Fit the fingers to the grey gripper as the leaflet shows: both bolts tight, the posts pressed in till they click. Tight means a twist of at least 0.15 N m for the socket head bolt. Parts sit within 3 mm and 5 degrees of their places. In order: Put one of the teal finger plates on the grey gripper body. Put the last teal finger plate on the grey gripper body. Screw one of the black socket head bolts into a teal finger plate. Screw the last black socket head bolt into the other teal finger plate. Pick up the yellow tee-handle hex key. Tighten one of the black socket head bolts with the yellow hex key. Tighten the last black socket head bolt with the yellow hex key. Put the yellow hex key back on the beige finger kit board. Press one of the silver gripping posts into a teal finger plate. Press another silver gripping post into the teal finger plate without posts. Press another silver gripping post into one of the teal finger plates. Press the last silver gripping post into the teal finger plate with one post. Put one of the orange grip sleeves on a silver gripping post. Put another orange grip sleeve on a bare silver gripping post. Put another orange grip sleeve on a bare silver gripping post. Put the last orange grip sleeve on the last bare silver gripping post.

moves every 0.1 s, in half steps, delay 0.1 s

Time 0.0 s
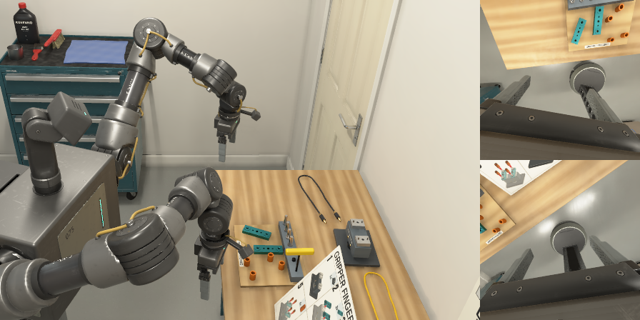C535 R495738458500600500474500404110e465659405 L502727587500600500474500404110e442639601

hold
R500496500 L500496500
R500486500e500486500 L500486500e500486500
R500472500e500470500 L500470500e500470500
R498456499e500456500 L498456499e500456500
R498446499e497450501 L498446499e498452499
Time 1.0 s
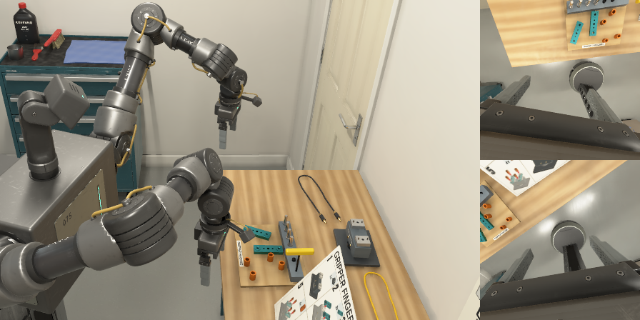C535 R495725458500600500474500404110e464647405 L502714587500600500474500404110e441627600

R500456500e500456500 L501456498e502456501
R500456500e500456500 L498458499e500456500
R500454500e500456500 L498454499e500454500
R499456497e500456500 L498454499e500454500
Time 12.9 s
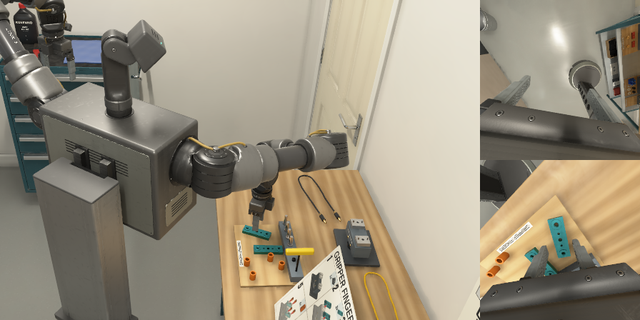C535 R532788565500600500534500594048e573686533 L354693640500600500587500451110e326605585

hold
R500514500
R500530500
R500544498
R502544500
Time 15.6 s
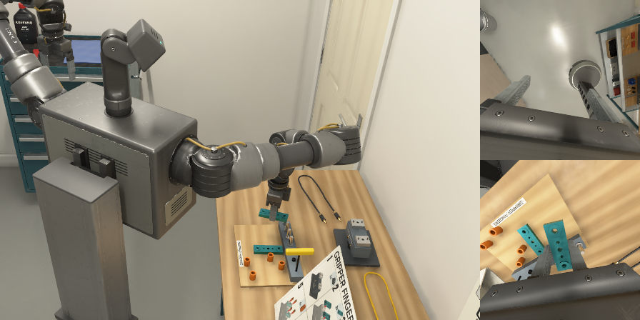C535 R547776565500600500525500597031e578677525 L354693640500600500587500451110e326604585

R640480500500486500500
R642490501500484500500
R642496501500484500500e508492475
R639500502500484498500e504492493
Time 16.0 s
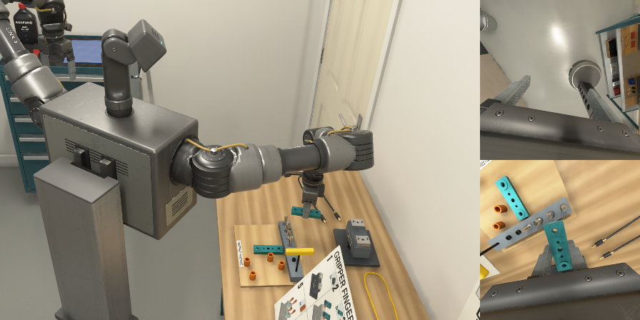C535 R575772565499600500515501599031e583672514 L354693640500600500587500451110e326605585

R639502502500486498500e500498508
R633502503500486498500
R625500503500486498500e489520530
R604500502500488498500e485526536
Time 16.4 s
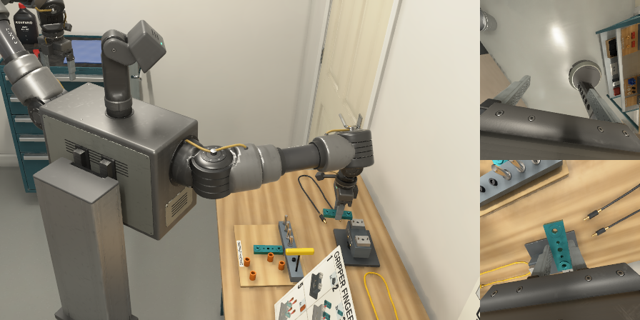C535 R602772565499600500505500600031e583672514 L354693640500600500587500451110e326605585

R578502500500492498500e484526533
R551502500e489524530
R529500501500498498500e491518519
R512500501
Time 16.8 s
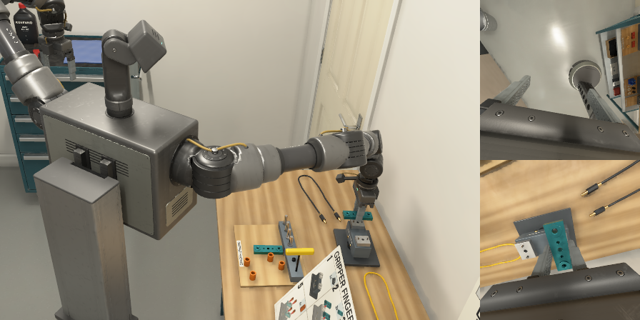C535 R617773565499600500500500600031e580677521 L354693640500600500587500451110e326605585

hold
R502500500
hold
hold
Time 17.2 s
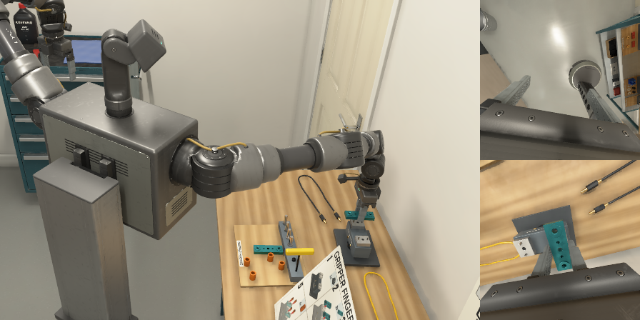C535 R618773565500600500500500600031e579678522 L354693640500600500587500451110e326605585

R498510500
R499520498
R499522498
R500518498
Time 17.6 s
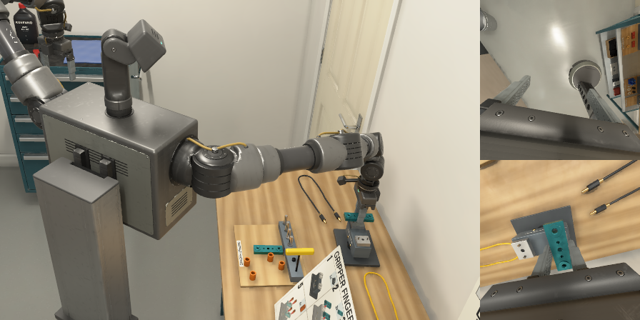C535 R618775565500600500500500600031e579680523 L354693640500600500587500451110e326605585

R500514500
R500512500
R500510500
R500508500
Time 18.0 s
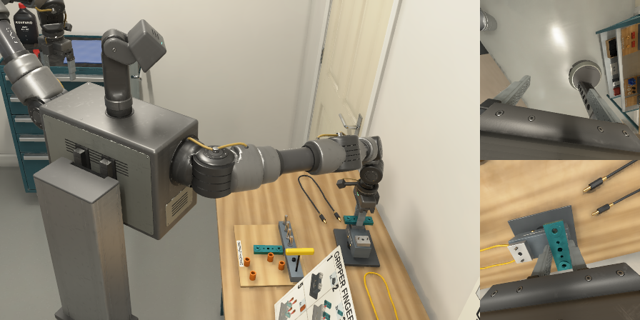C535 R618778564500600500500500600031e578682523 L354693640500600500587500451110e326605585

R500506500
hold
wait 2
R500504500500500500517
hold
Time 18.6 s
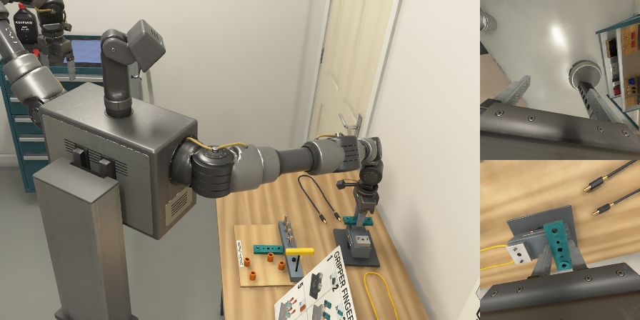C535 R618779565500600500500500600031e578683524 L354693640500600500587500451110e326605585

hold
hold
hold
hold
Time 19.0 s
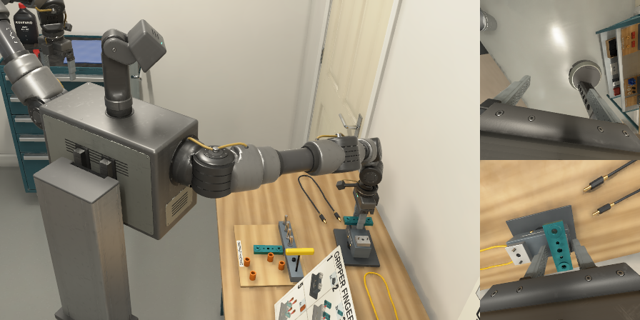C535 R618780565500600500500500600048e578683524 L354693640500600500587500451110e326605585

R499492498
R499480498
R492466498
R479458495
R450464486
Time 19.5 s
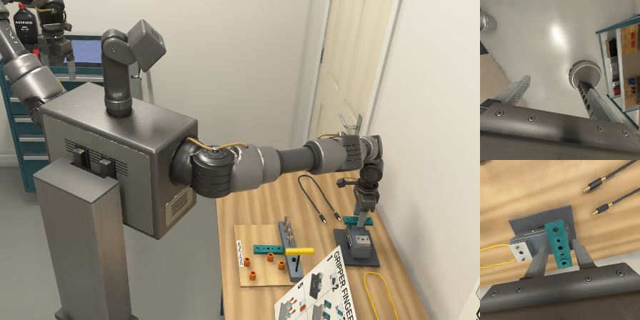C535 R617776564500600500500500600048e579680522 L354693640500600500587500451110e326605585

R415478478
R386492471500498502500
R368502467
R360508465e515496456
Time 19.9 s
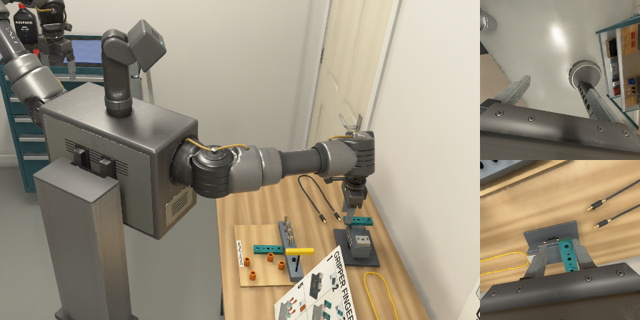C535 R603771561501600500500500600048e584675509 L354693640500600500587500451110e326605585

R356512466e508502473
R356512466500498502500
R356514464
R356514464
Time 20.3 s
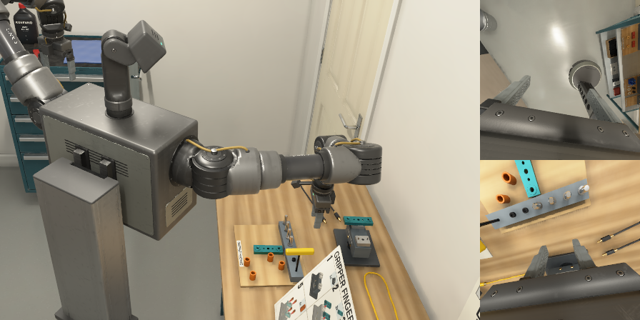C535 R575773555501600500499500600048e586675502 L354693640500600500587500451110e326605585

R358514464
R366524466
R379536471498498501500
R407548478e475542562
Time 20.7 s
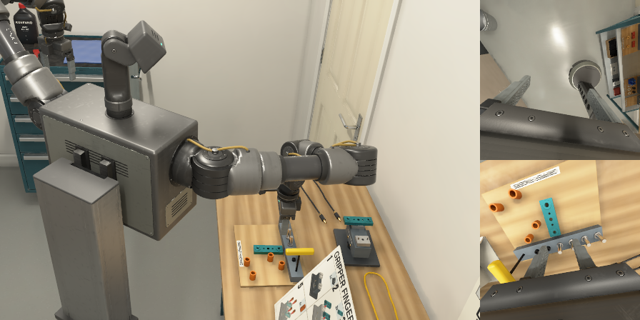C535 R548776548500600501498499600048e584680508 L354692640500600500587500451110e326605585

R440552484
R469544491
R489532495
R498516500
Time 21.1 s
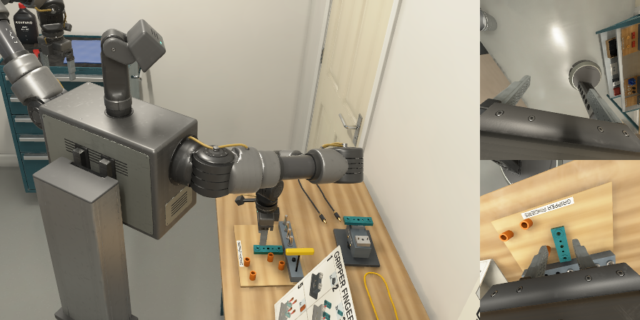C535 R534785545500600499498501600048e580688517 L354693640500600500587500451110e326605585

R500508500
hold
hold
hold
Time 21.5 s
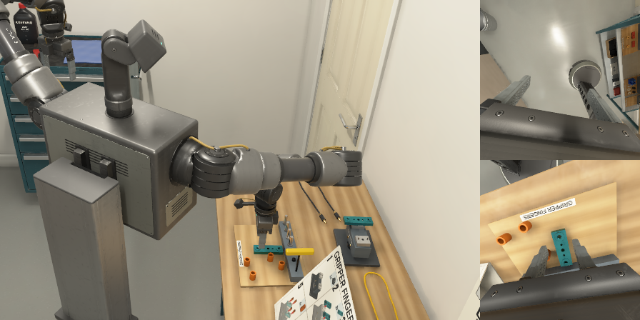C535 R534788545500600499497501600048e580690517 L354693640500600500587500451110e326605585

R500514498
R502530499
R500544498
R500544500
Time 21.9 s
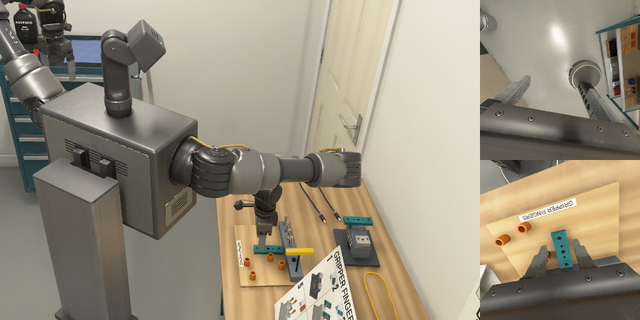C535 R534790544500600499497501600048e580692517 L354693640500600500587500451110e326605585

R500536500
R500522500
R500510500
R500504500
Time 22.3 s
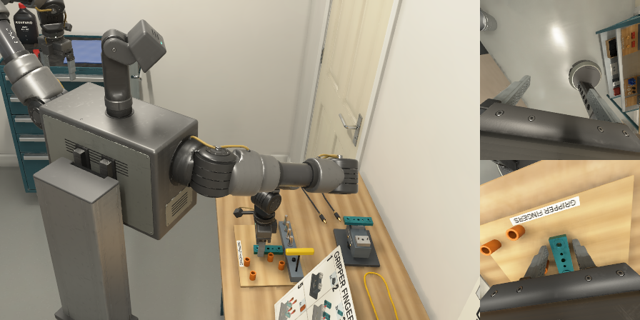C535 R534797545500600499497501600048e578697517 L354693640500600500587500451110e326605585

hold
R500500500
hold
R500500500502500500460
R500500500502500500460
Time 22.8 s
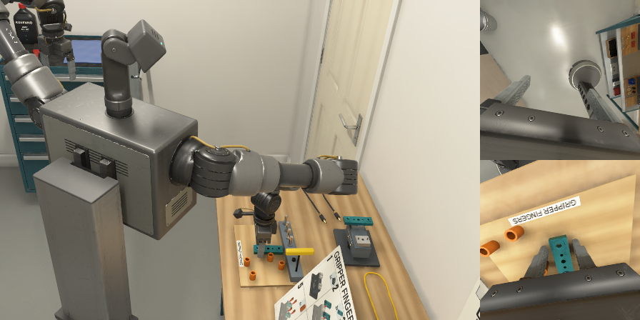C535 R534798545500600499497501600048e578697517 L354693640500600500587500451110e326605585

R500500500500500500460
R500498500500500500460
R500500500500500500468
hold
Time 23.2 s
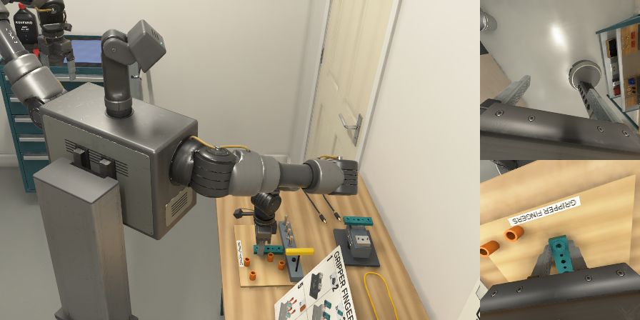C535 R534798545500600500497500600031e578697516 L354693640500600500587500451110e326605585

R500492500
R500480498
R504456499
R508430500e512446501
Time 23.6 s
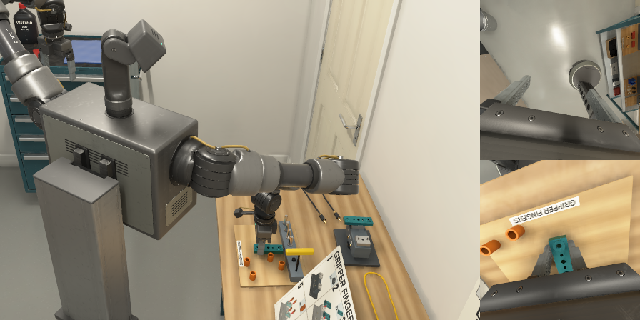C535 R534796545500600500497500600031e579696516 L354693640500600500587500451110e326605585

R522404501e519422490
R543394500
R572400499
R599418499498502500500
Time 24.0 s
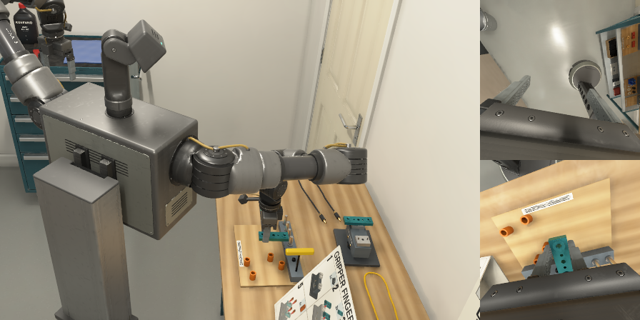C535 R538780545500600501497499600031e582683513 L354693640500600500587500451110e326605585

R617446499
R630470498
R636492499
R636506499500502498500e507496452
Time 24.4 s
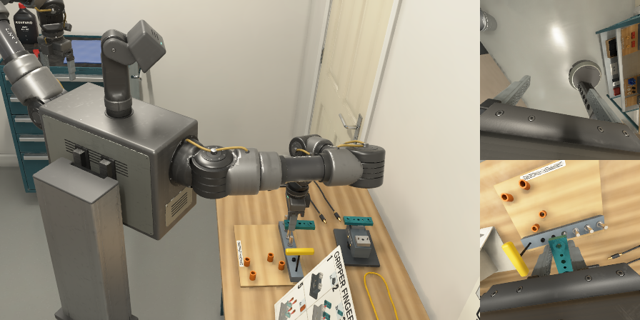C535 R560767544499600500498500600031e587674497 L354693640500600500587500451110e326605585

R637514502e505496472
R635516501
R631516500
R617514499
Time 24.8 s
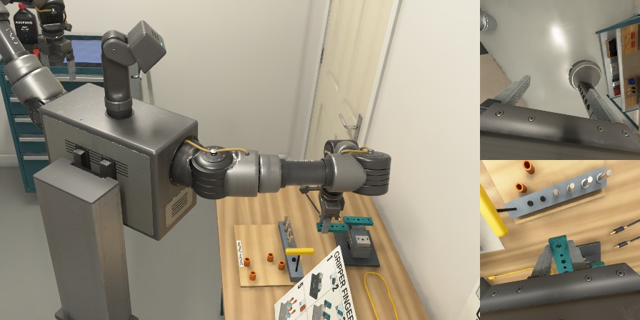C535 R587769544499600500499500600031e588673490 L354693640500600500587500451110e326605585

R599512499
R576510500500502498500
R549506501
R529504501
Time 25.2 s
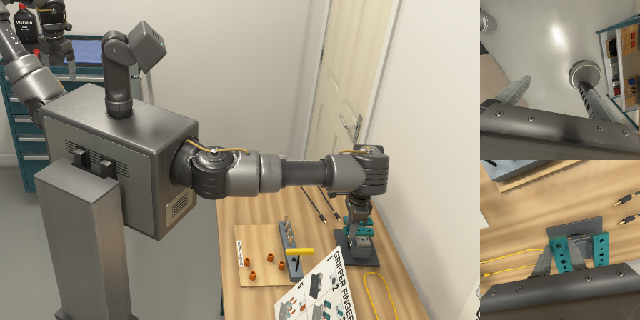C535 R607772543499600500500500600031e587675493 L355692640500600500587500451110e326605585

R514502501
hold
hold
hold
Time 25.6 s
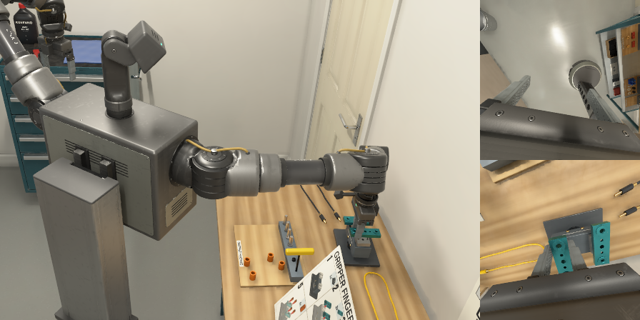C535 R611773544500600500500500600031e587676495 L354693640500600500587500451110e326605585

R498508500
R498518500
R498522500
R500518500
R500514500
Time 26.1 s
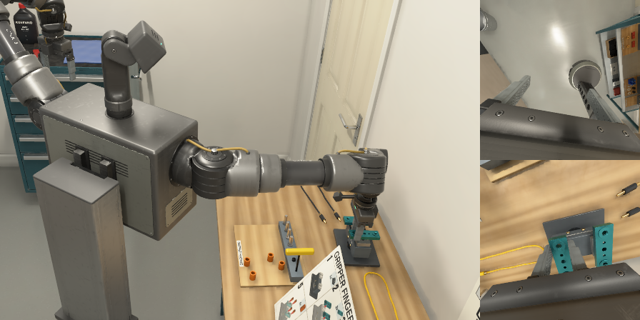C535 R611776544500600500500500600031e587677495 L354693640500600500587500451110e326605585

R500512500
R500510500
R500508500
hold
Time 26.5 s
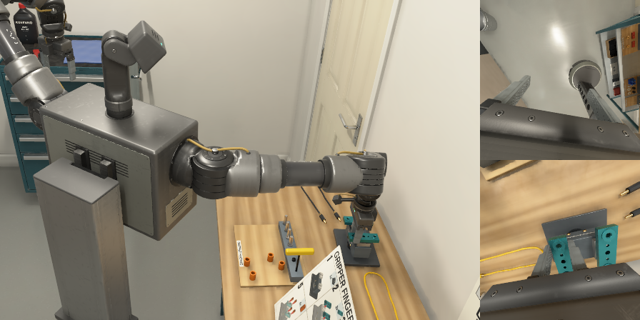C535 R611778543500600500500500600031e587679496 L354693640500600500587500451110e326605585

R498502500
hold
hold
hold
R500504500500500500514
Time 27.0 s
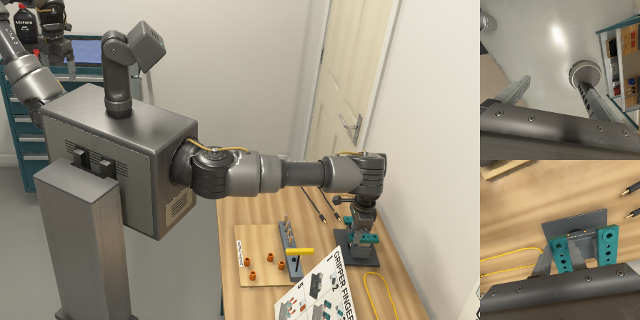C535 R611779544500600500500500600031e587679496 L354693640500600500587500451110e326605585

R500504500500500500509
hold
R500500500
hold
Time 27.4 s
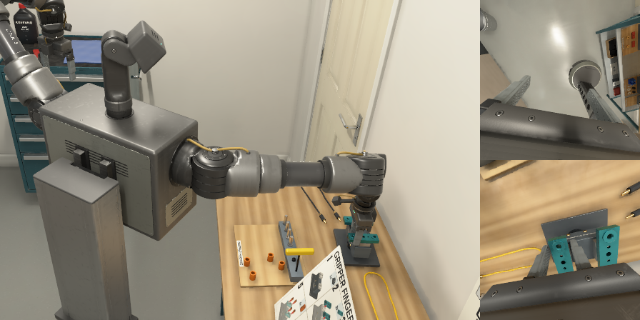C535 R611779544500600500500500600040e587679496 L354693640500600500587500451110e326605585

hold
R500492500
R500482500
R494468499500492500500
R482460498500478500500e504470484
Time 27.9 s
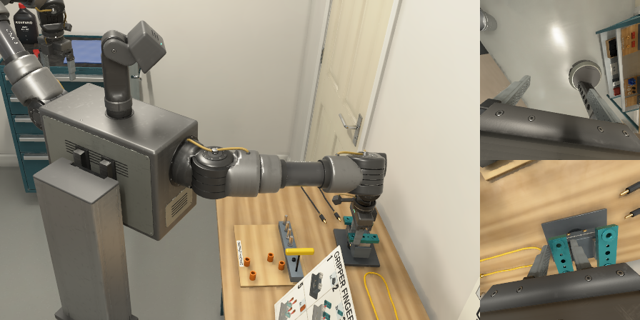C535 R611778544500600500500500600040e587678496 L354693640500600500587500451110e326605585

R456462496500454500500e506468477
R422474490500428500500e503472468
R394490487500404500500e501480469
R378500485500392502500
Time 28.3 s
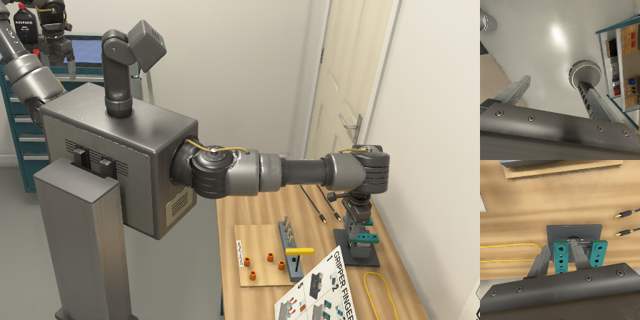C535 R603771543500600500471500596040e588673491 L354693640500600500587500451110e326605585

R372508484498388501500
R370506486500386502500
R376514487500390502500
R392520489500400502500e498508533
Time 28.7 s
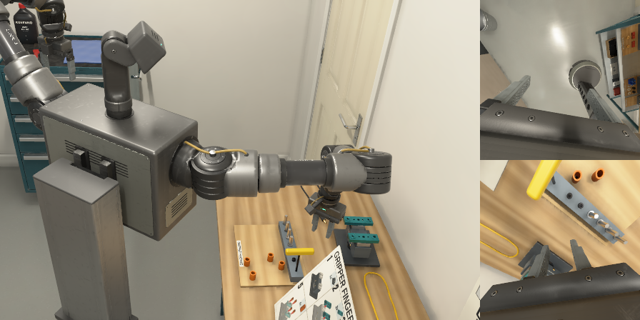C535 R578772540500600500413500550040e588671489 L354692640500600500587500451110e326605585

R416530490500420500500e498512536
R448536494500450502500
R474538496500474502500
R492528498
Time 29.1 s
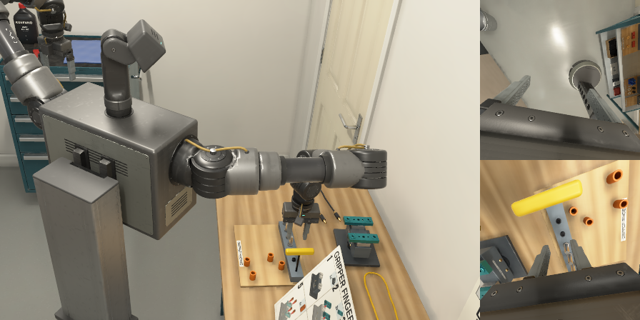C535 R561777538501600500400501496040e587674495 L354693640500600500587500451110e326605585

R500516498
hold
hold
hold
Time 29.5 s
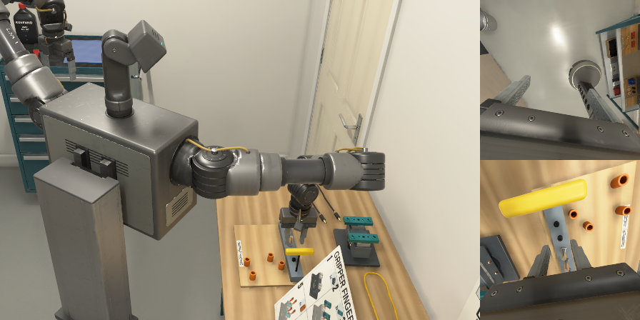C535 R560781538500600500400500492040e587676496 L355693640500600500587500451110e326605585

hold
R500510500500500500482
R500520500
R500536500
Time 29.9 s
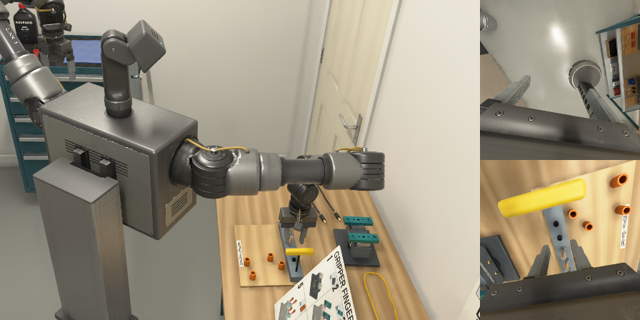C535 R560781538500600500400500492038e587677496 L354693640500600500587500451110e326605585

R500544500e498538500
R500542500e499536498
R500532498e499526498
R500520500
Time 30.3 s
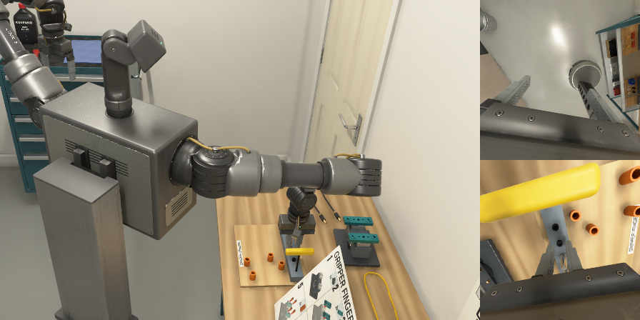C535 R560789538500600500400500492022e586683497 L354693640500600500587500451110e326605585

R500512500
R500506502
hold
hold
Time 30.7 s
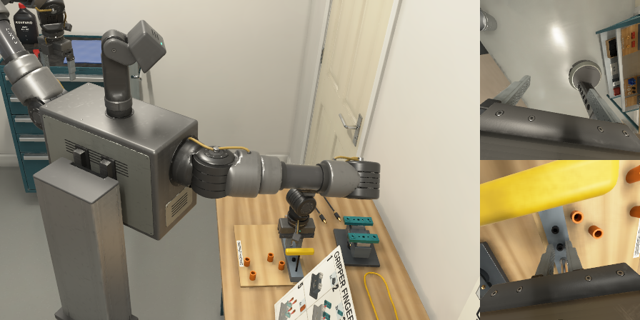C535 R560792538500600500400500492022e586685498 L354693640500600500587500451110e326605585

hold
R500500498500500500478
hold
hold
hold
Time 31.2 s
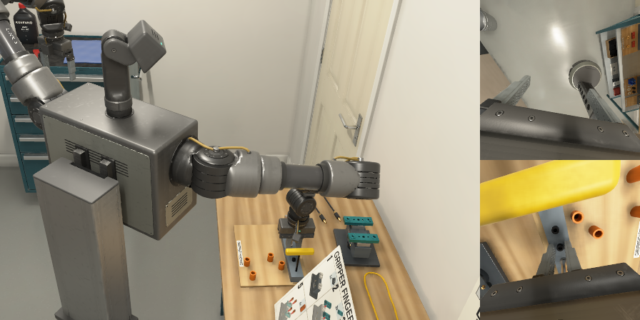C535 R560792538500600500400500492013e586685498 L354693640500600500587500451110e326605585

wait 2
R500498500
R500488500
R500474500
R500460500
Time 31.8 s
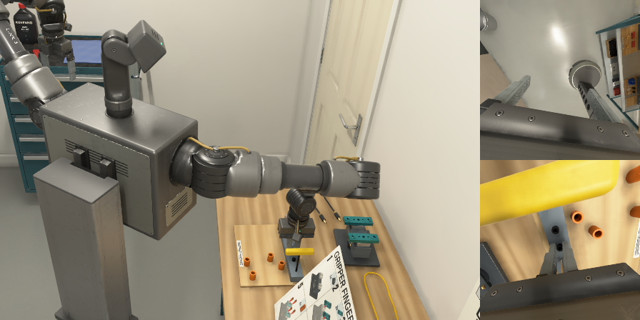C535 R560791538500600500400500492012e586684498 L354693640500600500587500451110e326605585

R501452502500498500500
R518446510500488500500
R541444518500478500500
R576446534500464500500
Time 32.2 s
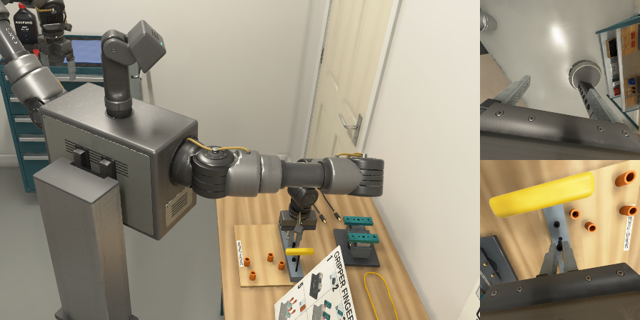C535 R561783539500600500401500489012e587679495 L354693640500600500587500451110e326605585

R602452547500454500500
R622456558500448500500e497464520
R626460559498446500500e495466538
R627460561500444498500e489470553
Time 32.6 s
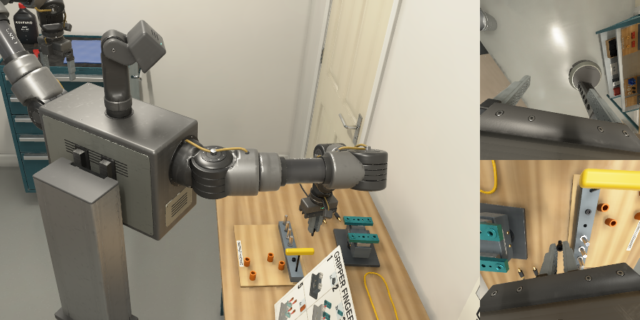C535 R579773547499600500408500462012e587673495 L354693640500600500587500451110e326605585

R624462558500446498500
R617464554500450498500
R607472550500454498500
R585486541500464498500
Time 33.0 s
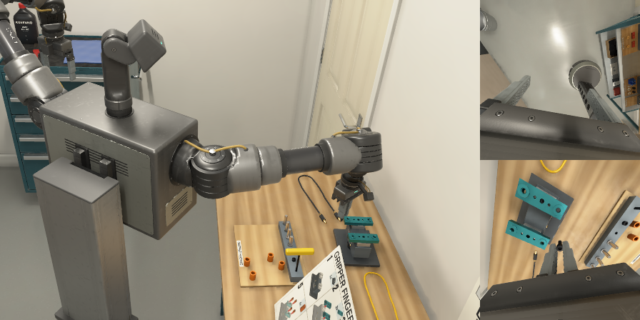C535 R604765558499600500427499431012e585668507 L354693640500600500587500451110e326605585

R563502529500472498500
R535512517499484498500
R515514506
R504510501
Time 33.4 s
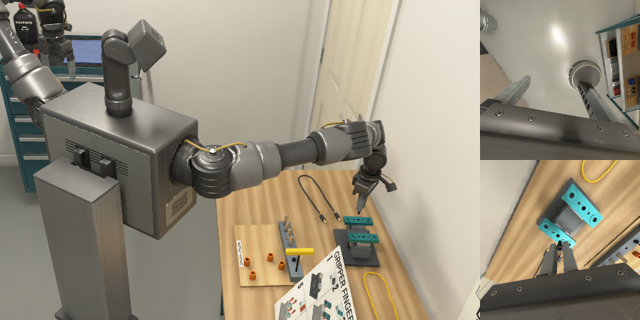C535 R617764564500600500442500418012e580670520 L354693640500600500587500451110e326605585

hold
hold
hold
hold
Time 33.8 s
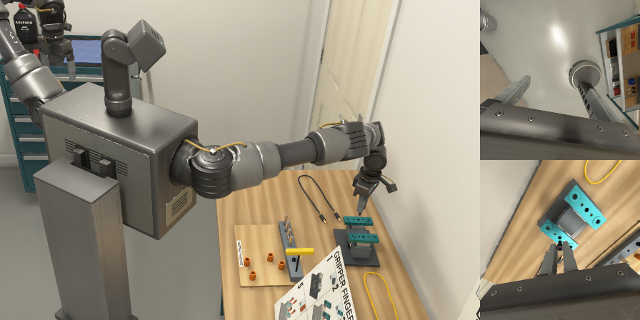C535 R618765565500600500443500418012e580671521 L354693640500600500587500451110e326605585

R500512500
R500524500
R500530500
R500528500
R500526498
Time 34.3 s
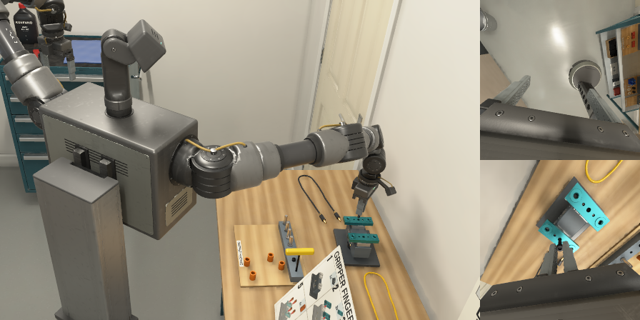C535 R618769565500600500443500418012e579673522 L354693640500600500587500451110e326605585

R500522500
R500518500
R500516500
hold
